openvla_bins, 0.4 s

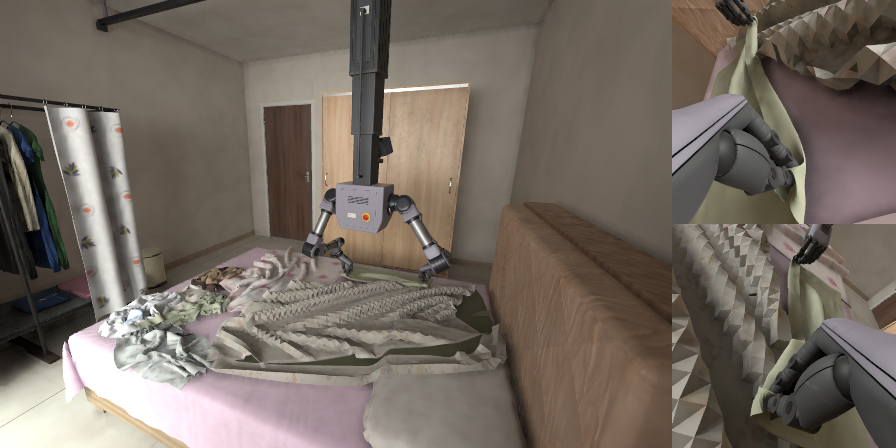R 565 372 1803, -1 97 26, -84 -14 52, 0, tips 16 35 124, 21 49 125, 5 48 126, -11 47 122, -28 48 109. L 77 354 2006, -1 97 26, -96 -8 25, 0, tips 9 -41 125, 21 -48 125, 5 -55 127, -11 -47 122, -28 -48 109. Base. Camera 1380, 1 -97 -25

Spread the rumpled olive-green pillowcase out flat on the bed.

140 96 153 128 120 126 0 128 128 128 128 128 128 128 128 128 128 128 128 128 128 128 137 83 154 126 135 131 0 128 128 128 128 128 128 128 128 128 128 128 128 128 128 128 128 128 128
